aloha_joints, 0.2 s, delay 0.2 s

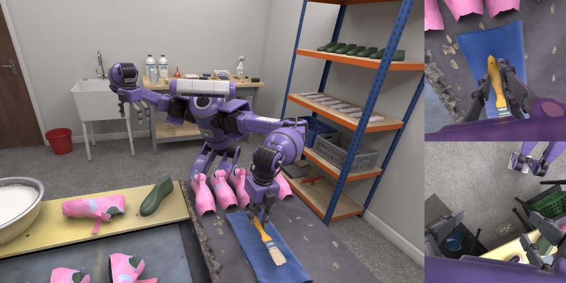R joints 129 103 -52 125 -55 111 -119, 412 -263 214, 0 0 -100, 0 100 0, 128. L joints 115 99 -74 83 102 -93 56, 607 475 67, 0 0 -100, -70 72 0, 22. Torso joints 270. Camera 1222 578 663, -81 -38 -45, -45 89 5
[2.013, 1.723, -1.298, 1.446, 1.776, -1.626, 0.983, 0.17, 2.250, 1.804, -0.912, 2.183, -0.954, 1.929, -2.078, 1.00, 0.270]

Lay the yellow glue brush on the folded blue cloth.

[1.979, 1.723, -1.305, 1.460, 1.775, -1.584, 0.985, 0.00, 2.250, 1.804, -0.913, 2.183, -0.955, 1.929, -2.078, 1.00, 0.270]
